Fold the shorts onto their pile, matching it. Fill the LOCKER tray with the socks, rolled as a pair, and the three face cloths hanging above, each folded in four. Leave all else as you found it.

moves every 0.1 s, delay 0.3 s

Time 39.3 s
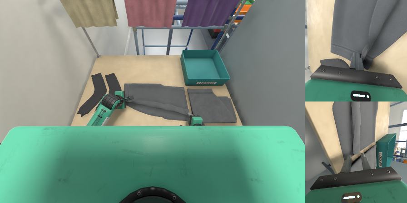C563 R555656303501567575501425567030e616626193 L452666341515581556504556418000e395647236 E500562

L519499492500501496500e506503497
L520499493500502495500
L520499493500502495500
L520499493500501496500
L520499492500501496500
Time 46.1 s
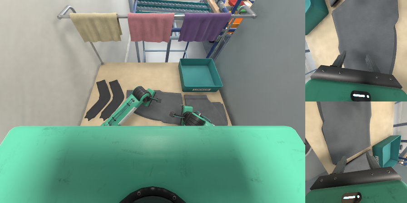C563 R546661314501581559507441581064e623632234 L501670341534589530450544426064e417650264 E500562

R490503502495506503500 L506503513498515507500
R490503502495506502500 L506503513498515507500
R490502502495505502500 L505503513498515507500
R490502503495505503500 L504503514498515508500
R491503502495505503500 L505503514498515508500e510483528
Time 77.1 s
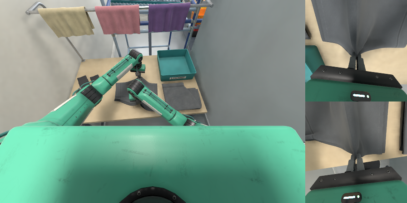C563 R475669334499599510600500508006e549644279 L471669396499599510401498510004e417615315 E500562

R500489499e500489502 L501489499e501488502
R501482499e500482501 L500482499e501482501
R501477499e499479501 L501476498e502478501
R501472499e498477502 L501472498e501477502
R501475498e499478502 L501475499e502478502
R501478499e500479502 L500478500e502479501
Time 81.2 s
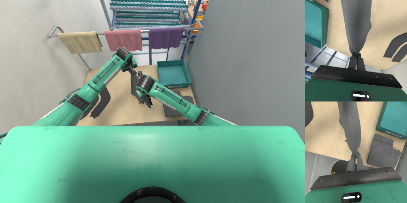C563 R488652342497595533585485550006e568638290 L457652394497594533407510464004e401620304 E500562

R509498513503489494500 L493497493503488494500
R509499515503489494500 L493499493503488494500
R509499515503489494500 L494499493504489494500
R510499515504488494500 L494499492504489494500
R509499515504488494500 L494498492504489494500
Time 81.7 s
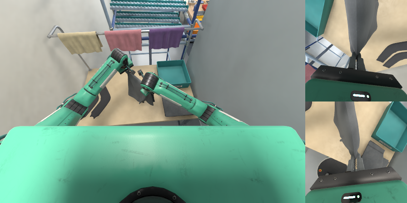C563 R494651348499593537569474568006e576633296 L451651391499593537420521444004e398623299 E500562

R509498515504489494500 L494498492503489494500
R508498515504489494500 L494499492503488494500
R508498515504488494500 L494499492504488494500
R509498515503489494500 L494499492504489494500e496506489
R509498515503489494500 L493499492503489494500
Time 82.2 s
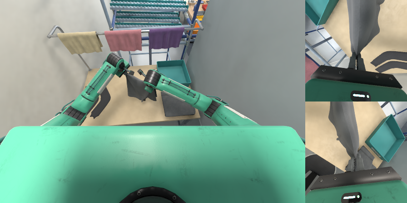C563 R499651357501590543549462579006e582627301 L447651388501590543437534430004e395628292 E500562

R508498514503489495500e510486509 L493498493503489495500
R505498509503493497500 L496498495502493497500
hold
L501499499
hold
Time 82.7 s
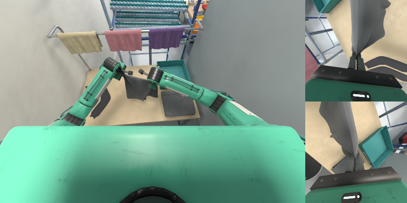C563 R503651366501588548528454584006e587621305 L443651384501588548457544421004e394632285 E500562

hold
hold
hold
hold
Re493511493
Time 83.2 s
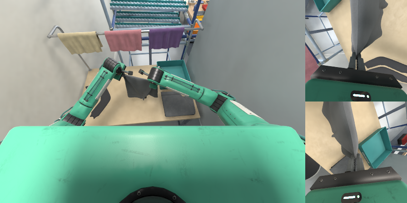C563 R503651366501587549527453584006e588620306 L443652384501587549457544421004e394632284 E500562

Re484526481
Re476533473
Re472533470
R501499498501500499500e469530469
Re466527469
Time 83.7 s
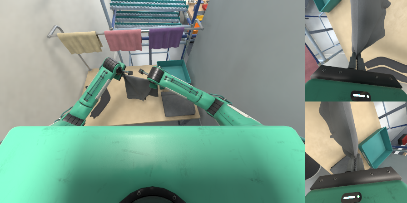C563 R503651366501588548527454584006e585625302 L443651384501587549457544421004e393632284 E500562

R500499499e463524470
Re461520470
Re458517470
Re456513470
Re454509471
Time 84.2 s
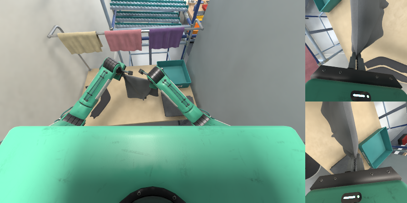C563 R503651366501588548527453584006e568641285 L443651385501587548457544421004e394632284 E500562

R501498499e466504480
R501499499e485501492
hold
hold
hold
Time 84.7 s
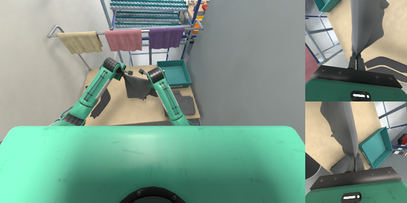C563 R503651366501588548527453584006e546648270 L443651385501587549457544421004e394632284 E500562

hold
hold
hold
hold
L501498499
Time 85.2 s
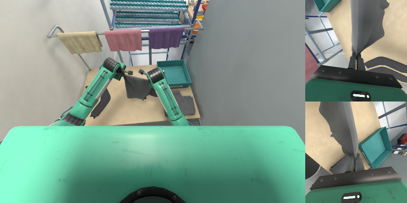C563 R503651366501587549527453584006e545648269 L443651385501587549457544421004e394632284 E500562

hold
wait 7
R503499492499497499500 L502499487500497499500
R505499487498495499500 L503499475499494498500
R505499484499494499500 L503499469498492498500
R505499485499494499500 L503499470498492498500
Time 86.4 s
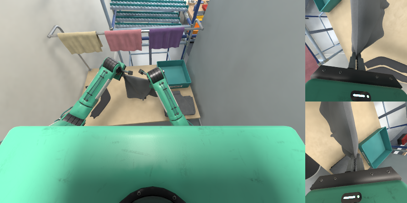C563 R503651366501587548526453584006e545648269 L443651384501587549458544421004e394632284 E500562

R505501485498494498500 L503500471498493498500
R505501486498494498500 L503500471498493498500
R505500486498494499500 L502500471499492498500e499506484
R505499485498494499500 L503500470499492498500e499506484
R505500485498494498500 L503500470498493498500e501506484
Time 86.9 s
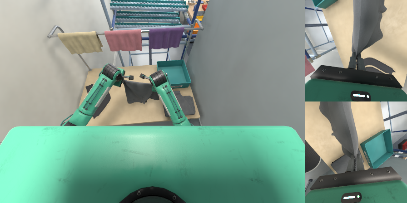C563 R505651359499589546517455588006e550649267 L444652371498589546470543415004e394637276 E500562

R505500485498493498500 L503500471498493498500e502507484
R506500486498494499500 L503500471498492498500e502507484
R505500485499494499500 L503501471498493498500
R504502481499496499500 L503502470498495498500
R503504476498498498500 L503503469498497498500
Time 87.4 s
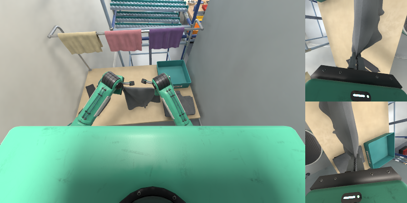C563 R507652351496591542503458591006e555651263 L445652354495590543485541410004e393641266 E500562

R503504473498499498500 L503504469498498499500
R503504472498499499500 L503505470498499499500
R503505473498498499500 L504505470498499499500e495501480
R503505474498498499500 L504505470498499499500e494500480
R503504474498499499500 L503504470498499499500e496501478
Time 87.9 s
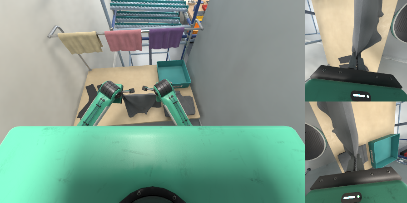C563 R509654340496592539498461592006e559653257 L446654338496592539493539408004e393644255 E500562

R502504473498499498500 L503504469498498498500e497501477
R502505473498499498500 L503504469
R503505474498499499500e504502481 L504505470498499499500
R503506475498499499500e504501480 L504506473497499499500
R503508476497499499500 L503507475497500500500
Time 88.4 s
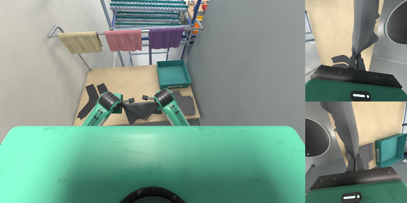C563 R509657326497594535494465593006e562654247 L447657322497593536496536407004e391644242 E500562

R503508476496500500500 L503508476497500500500
R503509477496500500500 L503509478496500499500
R502512485497500500500 L502511485
R501515494498500500500 L501514494498500500500
R501517498498500500500 L500516498497500500500e498499498
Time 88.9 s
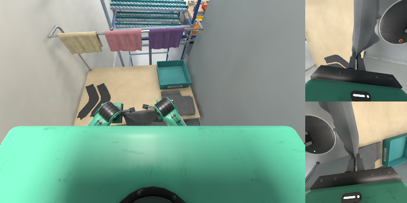C563 R510661314498595531493469595006e565655237 L448661310498595532497531405004e389643231 E500562

R501516499498500500500 L501515499497500500500e498499500
R501509499 L501509498
L501502498
R501499498500500500500
hold
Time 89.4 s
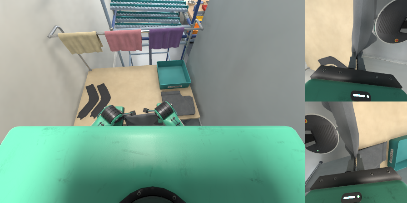C563 R511670310498597526493474596006e567655232 L449670306498597526497526403004e388643227 E500562

hold
hold
hold
hold
hold
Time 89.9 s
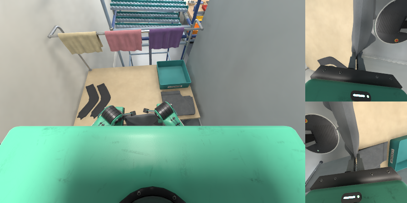C563 R511670310498597526493474596006e567655232 L449670306498597526497526403004e388643227 E500562

hold
hold
hold
hold
hold
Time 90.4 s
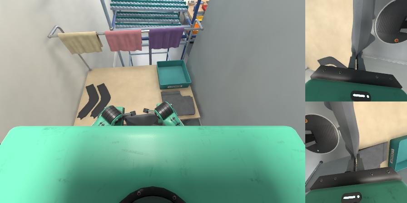C563 R511670310498597526493474596006e567655232 L449670306498597526497526403004e388643227 E500562

hold
hold
hold
hold
hold
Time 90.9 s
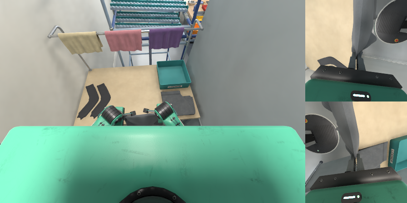C563 R511670310498597526493474596006e567655232 L449670306498597526497526403004e388643227 E500562

hold
R500504508498500500500 L500504507498500500500
R499510517496500500500 L499510516496500499500
R499513521494500500500 L499513521495500499500
R499513520495500499500 L499513521495500500500
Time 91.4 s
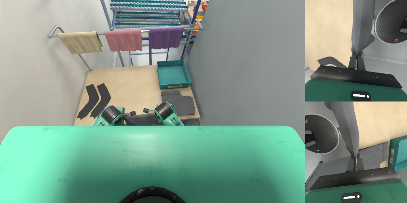C563 R511670310498597526493474596006e567655232 L449670306498597526497526403004e388643227 E500562

R499513518495499499500 L499513519495500500500
R499512517495500500500 L499512518495500499500
R500512518495500500500 L499512518495500499500
R500513518495500500500 L499512518495500500500e505502522
R500513519496500500500 L499513519496500500500
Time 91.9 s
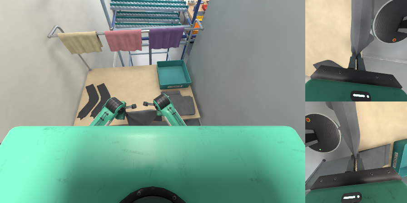C563 R510677321499599517493483598006e563655241 L448677316499599517497517402004e393645236 E500562

R499514518498500500500e492498514 L499513519
R499515517498500500500 L499513517498500500500
R499515516 L499514516498500500500
R499514517499500500500 L499514517498500499500
R500515518498500500500 L499515518
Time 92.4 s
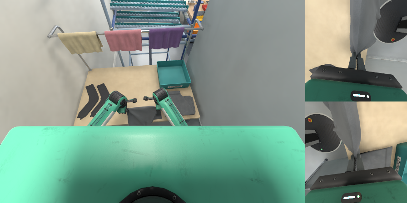C563 R509686332500600508493492599006e559654251 L447686327500600509497509400004e396647245 E500562

R499515518498500500500 L498515519499500500500
R499514517498500500500 L498515517498500500500
R499514517498500500500 L499514517498500500500
R500514517498500500500 L500514517498500500500
R500514517498500500500 L500514517498500500500
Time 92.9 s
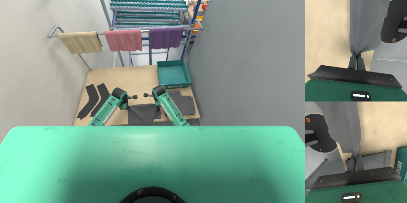C563 R509694341500600504493496600006e556652260 L446694337500600505497505400004e400647253 E500562

R500514517498500500500 L499514518498500500500
R500514517 L499514517e507497520
R500515516499500500500 L499513517499500500500
R499515516499500500500 L499514516
R498514517499500500500 L500515517499500500500
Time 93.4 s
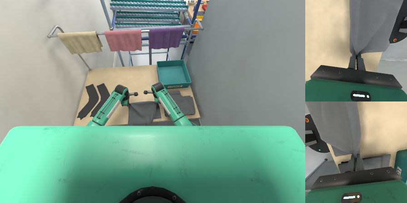C563 R508703352500600500493500600006e553649269 L446703348500600500497500400004e405647262 E500562

R499514517499500500500 L500514517499500500500
R500514518499500500500 L499514517
R499514517499500500500 L499514517499500500500
R498514517499500500500 L499514517
R499514518499500500500 L498513517499500500500
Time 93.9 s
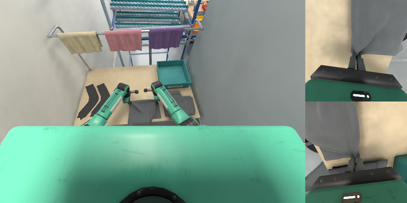C563 R507711360501600497493503600006e549644279 L445711356500600498497498400004e410645272 E500562

R499513517499500500500 L499512516
R500507510 L500507510500500500500
hold
hold
L500498498
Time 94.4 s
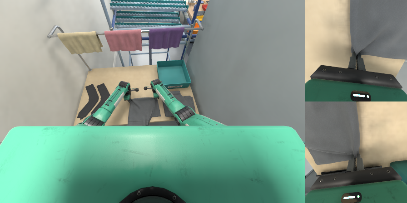C563 R506720370501600494493506600006e543635292 L444719366501600495497495400004e416642282 E500562

hold
hold
hold
L500500501
hold
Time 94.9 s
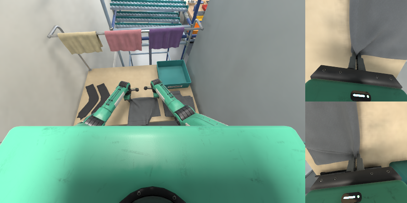C563 R506720371501600495493505600006e543634294 L444720367501600495497495400004e417642283 E500562

hold
hold
hold
R501497499500500500524 L500497499500498500526
R502495500 L500495500500496500500
R506490499502500500500 L499490500501496500500
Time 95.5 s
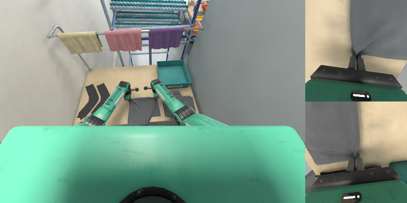C563 R506720371501600495493505600006e543634293 L444720367501600495497495400004e417641283 E500562

R510485499504500501500 L499484500502498500500
R513482497505500501500 L498481499502499501500
R513481498505500500500 L498481499502498501500
R512482498504500500500 L498482500502498500500e492498499
R511483499504500501500 L498484501502499500500
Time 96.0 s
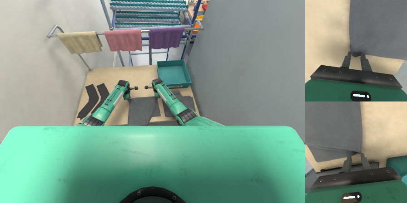C563 R509715371500600499493501600030e546637290 L443716367501600497502497400030e416642281 E500562

R508490500 L499490500502499500500
hold
hold
R500498499
hold
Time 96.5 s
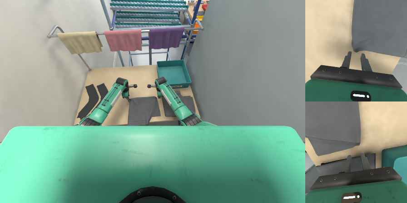C563 R514708371499600505493495600030e553642284 L442708368501600501505501400030e412642280 E500562

hold
L501498498
L501497498
hold
hold
hold
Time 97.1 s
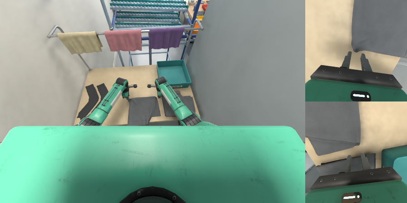C563 R514708371500600505493495600030e553642284 L442708368501600501505501400030e412642279 E500562

hold
Re496502501 Le500502503
Re497506501 Le500505503
Re499509502 Le499508503
Re501511502 L500498499e498511503
R501498499e501514502 Le498513503
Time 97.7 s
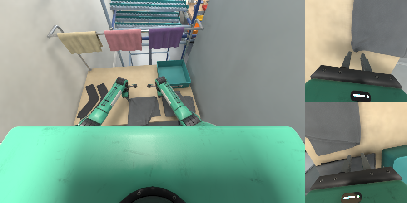C563 R514707371500600505493495600030e552642284 L442707367501600501505500400030e411642279 E500562

Re501516503 Le498515503
Re501518503 L501498499e498517504
Re500519504 Le498518504
Re500519504 Le498518505
Re500518504 Le498517505
